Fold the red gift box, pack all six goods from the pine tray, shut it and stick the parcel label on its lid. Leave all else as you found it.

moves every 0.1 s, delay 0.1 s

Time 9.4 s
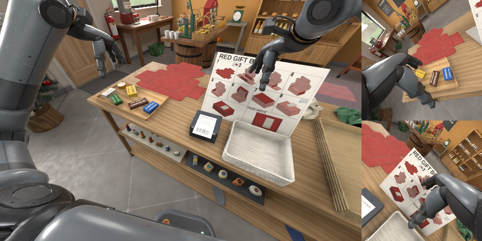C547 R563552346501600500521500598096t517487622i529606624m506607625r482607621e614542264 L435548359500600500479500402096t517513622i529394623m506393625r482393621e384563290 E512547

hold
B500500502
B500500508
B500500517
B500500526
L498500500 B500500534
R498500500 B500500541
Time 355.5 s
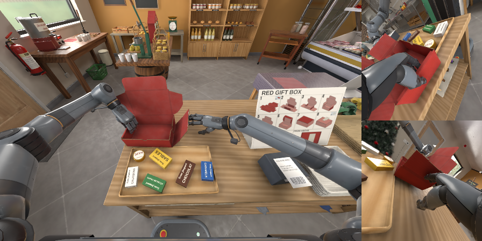C546 R519624351456588517418452532078t517539623i532628611m506638614r479633608e613581266 L425629358501600501415500552005t517457623i526429624m506441628r487445620e393569291 E500546

R486496503502494504500i500504497m500505496 L500501500499498503500
R486496503501493504500i500503497m500506495 L501501501
R486496503501493504500t500499500i500504496m500506495 L501502501500499503500t499466481i501501500
R486498503501494503500e490507510 L501502501500499503500
R487500503501494503500i501504496m500501500 L501502501500498503500
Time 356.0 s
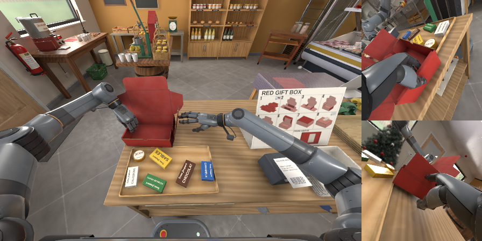C546 R512622352448584514419446521081t517539623i532630609m506643610r479633608e608586270 L426628358498600501414498551006t517457623i526429624m506441628r487445620e393569291 E500546

R489500503500495503500m500497503
R492500502500496502500m500493506 L500502501t499468482i500507498
R495500501m500490507 L500502502499499502500
Rt500501500m500491506 Lt499467482i500504499
R500501500500500500500m500495503 L500503501500500502500
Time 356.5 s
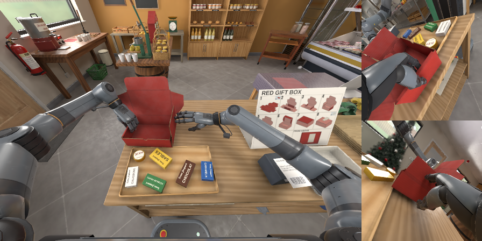C546 R507622353444582511419443515078t517538623i532631609m506635616r479633608e603589274 L426628359496600500413497549005t517458623i526431623m506441628r487445620e393568291 E500546

Rm500502498
Rm500507494
Rm500509493
R500500503t500499500m500511491 L500502501500498501500
R499500504m500510492 L500502502500496501500
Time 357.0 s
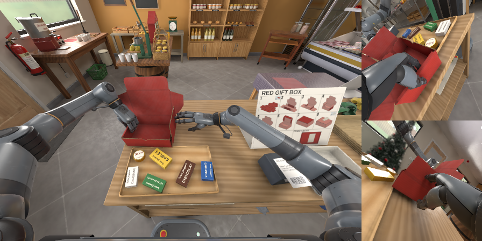C546 R507622353444582511420443515079t517539623i532631609m506639613r479633608e603590274 L426628359495600500413496549005t517458623i526431624m506441628r487445620e393568291 E500546

R499500506m500506496 L500502502500495501500
R499500507m500500502 L500501502500494501500
R498500507m500494506 L500501502499492501500
R498501507m500493506 L500501501499492501500
R499501506t500501500 L500501501500492500500
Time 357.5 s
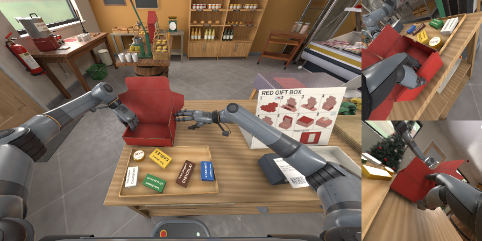C546 R507622356444582511420443515082t517538623i532631609m506643611r479633608e602590276 L426628359495600499408496539005t516458623i525432623m506441628r487445620e392568290 E500546

R499501506 L499501502500493500500
R499501505t500502499 L499500502500494501500m500532480
R500500504m500499501 L501499501500495501500m500534478
hold
Rt501501499 Lt501466482m500532480
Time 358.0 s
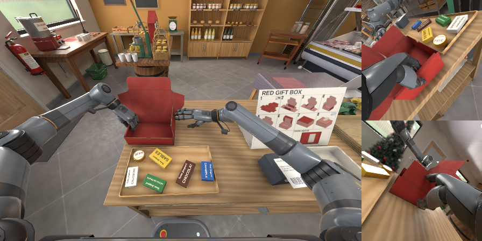C546 R507622358444582511420443515078t517540622i532631609m506639614r479633608e600590278 L426628360495600499404496529005t515458623i525433623m506441628r487444621e390568288 E500546

Rt501501499
Rt501502499
Rt500503499 Lt502466482i500501500m500533479
Rt500502499
R499500500t500500501i500502498
R496500499500499500500
R492500498500498500500t500499501
R488500496500498500500 L500500501
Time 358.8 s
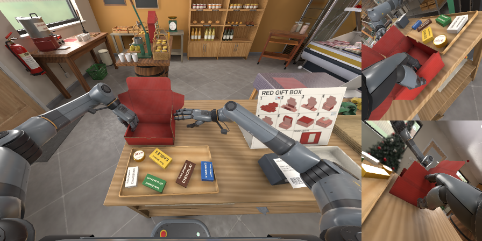C546 R505622358443582510419443514075t518543622i532630609m506638615r479633608e599591278 L426628360495600499404496529005t515458623i525433623m506441628r487444621e390568288 E500546

R486500495500498500500 L500501501
R485501496500497500500
R486503497500496499500e493499509
R486505499500496499500 Lt503466482m500534478
R486506500500497500500
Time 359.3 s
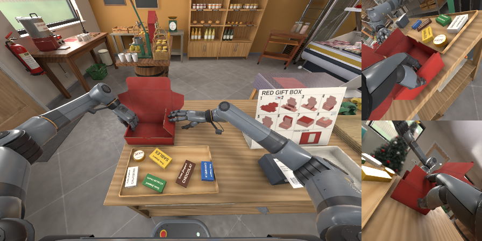C546 R498623356443582507419443511075t518542621i532630609m506638615r479633608e596591281 L426628360495600499404496529005t515458624i525433623m506441628r487444621e390568288 E500546

R486507500501497500500
R487508500501497499500
R488510501500497498500
R490511501
R492511502500499498500 L501501500t504466482i500500501
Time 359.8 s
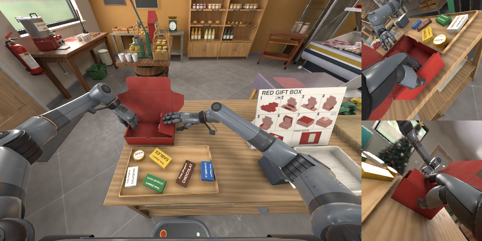C546 R491628357443582504418443506076t518542621i532630609m506639614r479633608e589594285 L426628360495600499404496529005t516458624i525433623m506441628r487444621e390568288 E500546

R493511503
R494508503
R497506502t500500499i501506495 L500502500t503468483i500504498m500533479
Rt499495500
R498503501t498490501i501506494 Lt503467483i500502499m500534478
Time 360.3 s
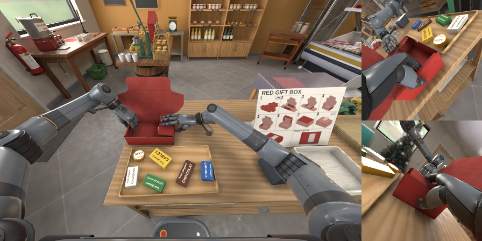C546 R489631358444583504418444505078t518542621i532633607m506640614r479633608e586595287 L426628360495600499404495529004t516458624i525434624m506442628r487444621e390568288 E500546

Rt498488501i500501499
Rt500498499i500499501
Rt502508498i500499501
Rt502511499i499492506m500490506r501490507
Ri499489508m500487508r502484510
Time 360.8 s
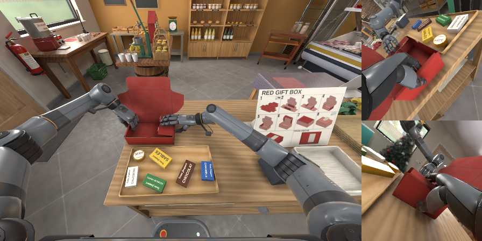C546 R488632358444583504417444506080t517539621i532632608m506639614r480631609e586595287 L426628360495600499404496529004t516458624i525434623m506442628r487444621e390568288 E500546

Rt501506500i498485510r502484509
Rt501510498i498484509m500493504r502483508
Rt502514495i498484507m500495502r502483507
Rt502512496i498483507r502483506
Rt501508497i498483506m500498501r502482505
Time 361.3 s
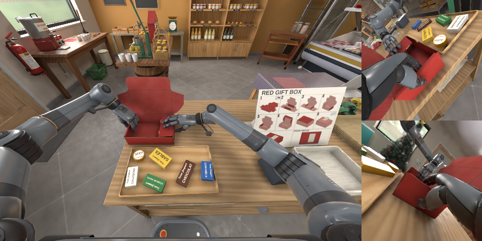C546 R489632358444583504417444506060t518542622i530612620m506626622r481612620e586595287 L426628360495600499404496529004t516459624i525434623m506442628r487444621e390568288 E500546

Rt500505497i498483504r502482504
Rt500503498i498482504r502482503
Lt504466482i500501500
hold
hold
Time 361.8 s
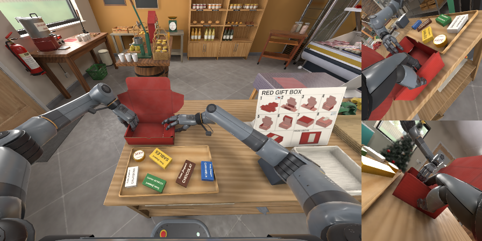C546 R489632358444583504417444506051t517541621i528592626m506625623r483593624e586595287 L426628360495600499404496529004t516458624i525434624m506442628r487444621e390568288 E500546

hold
R499500501500499497500
R498499501499499494500
R498499500499500492500
R498499500500500490500t500502501
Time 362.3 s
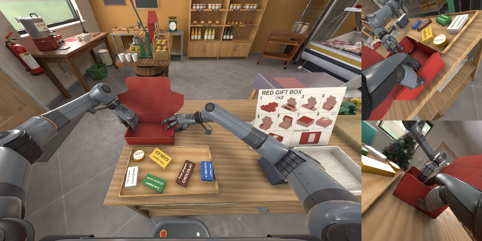C546 R488631358449586503414449505051t517540621i528591626m506625623r483592624e586593288 L426628360495600499404496529004t516458624i525434624m506442628r487444621e390568288 E500546

R498498501499500489500t501505501r500497500e501481512
R498498501499499488500t502507500r500497499
R498499501499499488500t502510497
R497499501499500489500t501509496
R497499501500500489500t499503498i500497500
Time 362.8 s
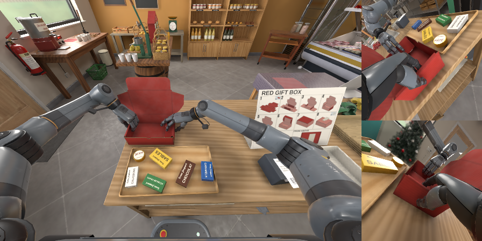C546 R488631358468595502405468505050t518541623i527590626m506624623r484590623e586584294 L426629360495600499404496529004t516458624i525434624m506442628r487444621e390569288 E500546

R497499500500499489500
R497498500499499488500
R497499500499499488500t500499500
R498499501500499489500t501501499r500498499
R498500501500500490500t502504497 Lt505466482i501500500
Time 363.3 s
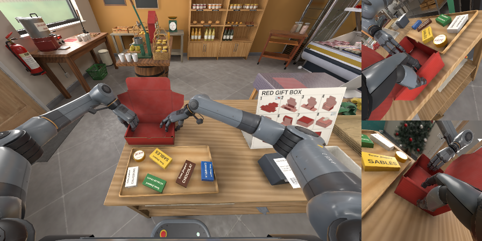C546 R488630358489599500401489503051t517539623i527589626m506624623r484589623e582578299 L426629360495600499404496529004t516458624i525433624m506442628r487444621e390569288 E500546

R499500501500500492500
R499500501500500494500t502507497
Rt502511495r500499499
hold
hold
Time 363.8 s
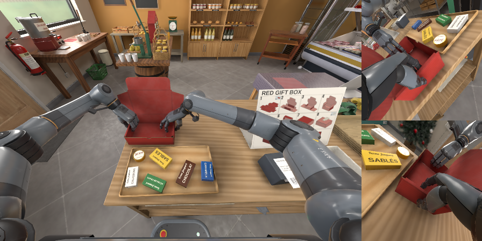C546 R488630358500600500400500503049t518541621i527589626m506624623r484588621e579574302 L426629360495600499404496529005t517458624i525433624m506442628r487444621e390569288 E500546

R499499500t499499502
Rt499500503r500498499
Rt499501502i500497499m500496500r501493500 Lt504467483i500503499
Rt501512497i499489500m500488504r501487500
Ri499490500m500482506r501484499
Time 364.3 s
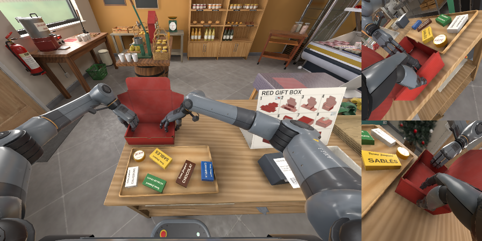C546 R487630358500600501400500503050t517539624i527588626m506622623r484585621e579574303 L426629360495600499404496529004t517459624i525434623m506442628r487444621e390569288 E500546

Ri499494500m500482505r501483497
Rm500481503r501484496
Ri499496499m500481502r501484496
Rm500481500r501484495
Rm500482499r501484495
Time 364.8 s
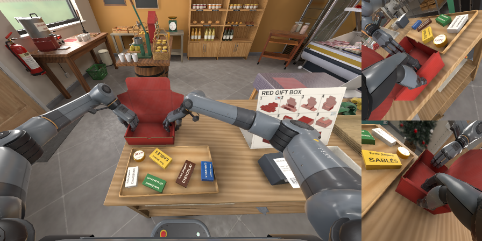C546 R488630358500600501400500503027t517541623i526578625m506592630r485572620e579574302 L426629360495600499404496529004t517459624i525434623m506442628r487444621e390569288 E500546

Rt502511496m500483498
Rm500485499r501486495
hold
hold
Rt502512496m500486497
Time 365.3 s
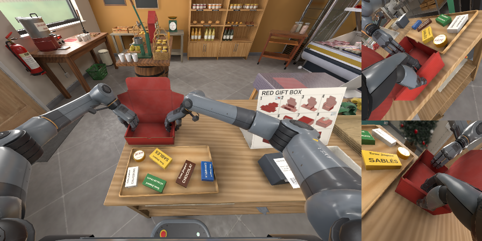C546 R487630358500600500400500503018t517539624i526576625m506572629r485569619e579574303 L426629360495600499404496529004t517459624i525434623m506442628r487444621e390569288 E500546

hold
Rt502513495
Rt502514495m500489497r501490496
Rt501515495m500490497
Rm500491497r501491497
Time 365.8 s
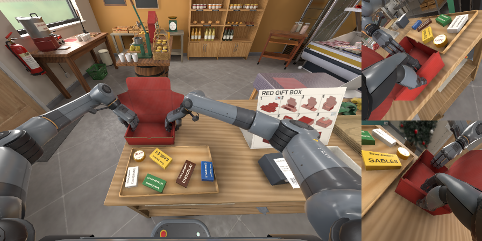C546 R487630358500600500400500502017t517539624i526576625m506569628r486567618e579574303 L426629360495600499404496529004t517459624i525434623m506442628r487444621e390569288 E500546

Li500501500
hold
hold
hold
hold
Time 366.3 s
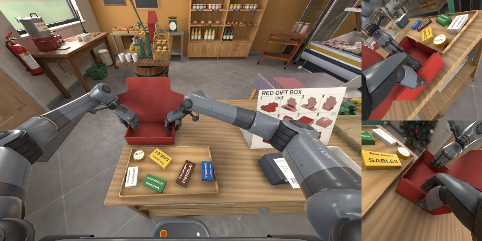C546 R487630358500600500400500503017t517539624i526576625m506569628r486567618e579574303 L426629360495600499404496529004t517459624i525434623m506442628r487444621e390569288 E500546

hold
Rt503516493i499493500m500496497r501492502
Rt505522489i499492501m500486496r501487496
Ri499483496r501486495
Ri499483495m500487497
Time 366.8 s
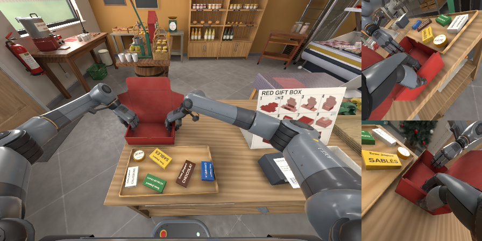C546 R487630358500600501400500502013t518539623i526569626m506568628r486566620e579574303 L426629360495600499404496529004t517459624i525434623m506442628r487444621e390569288 E500546

Rt503522489i498483494m500489497r501488495
Ri499484494m500492498
Rt502520490i499484493m500492497r501492497
Rt502521490m500491497
hold
hold
Lt505466482i501500500
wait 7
Rt501491500i501508499m500504498r499506500
Rt501486500m500508499r499509500
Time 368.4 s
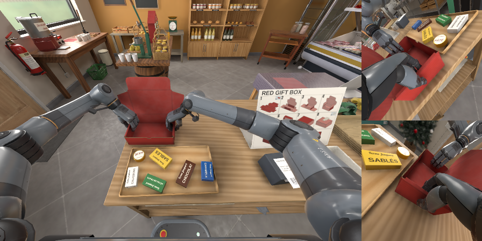C546 R487630358500600501400500503004t517540622i525560622m506561627r486561618e579574302 L426629360495600499404496529004t517458624i525433623m506442628r487444621e390569288 E500546

Rt501482500i501508499m500509499r499509499
Rt500491501i500504501m500503498r500503500
Rt499501501i500496502m500496499r500496502
Rt499506501i499492501m500494500r501492502
Ri499492501m500495500r501493502
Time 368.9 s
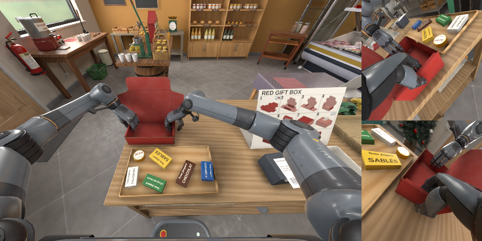C546 R487630358500600501400500503025t518525623i525568622m506567624r485568618e579574302 L426629360495600499404496529004t517458624i525433623m506442628r487444621e390569288 E500546

Ri499497501m500497500r500497502
Ri500498501r500498502
Ri500497501r500498502
Rm500498500r500497501
Ri500498501m500498499r500497500
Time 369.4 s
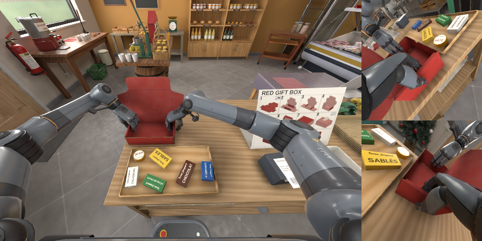C546 R487630358500600501400500503015t517530623i525561624m506562625r486562622e579574302 L426629360495600499404496529004t517458624i525433624m506442628r487444621e390569288 E500546

Ri500500501m500499500r500497498
R501499500i500502500r500499497
R500493500i500505499r500501498
R498485500i501508500m500500499r500501498
R498476500i500502499
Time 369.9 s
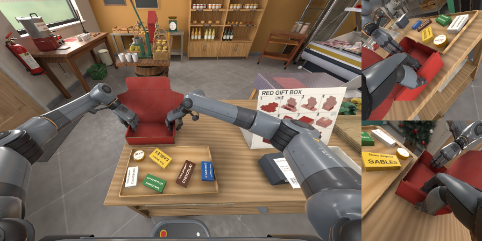C546 R487627358500600501400500503016t517530623i525565625m506561625r486562620e579573303 L426629360495600499404496529004t517458624i525433624m506442628r487444621e390569288 E500546

R498472500499500501500i500498499r500501500e502486503
R501478500499499505500i499495499r500500501
R504488500499499509500i500497500m500500501r500500502
R507495500498500512500r500499501
R507497501498500514500
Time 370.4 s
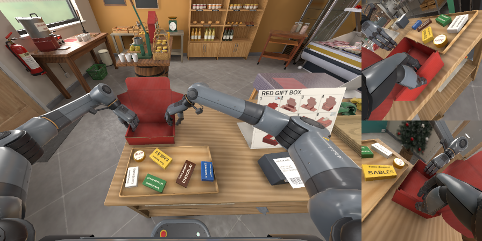C546 R488617358490600499400490503015t517530623i525562624m506562625r486563621e582571302 L426629360495600499404496529004t517458624i525433624m506442628r487444621e390569288 E500546

R506499501498500514500
R506500501498500513500 Li500499501m500533479
R505500500498500510500
R504500500499500507500
R502500501499499504500 Lt503468484i500505498
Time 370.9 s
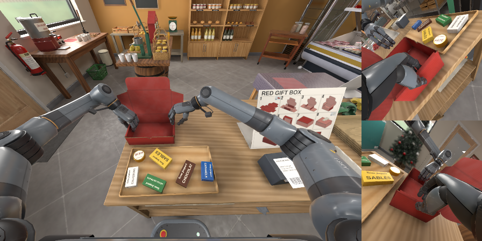C546 R490616358468595496405468503014t517530623i525562624m506561625r486562621e587578297 L426629360495600499404496529005t517458624i525432624m506442628r487444621e390569288 E500546

hold
R499500500500500500500 Lt504467483m500534478
L499501500
hold
hold
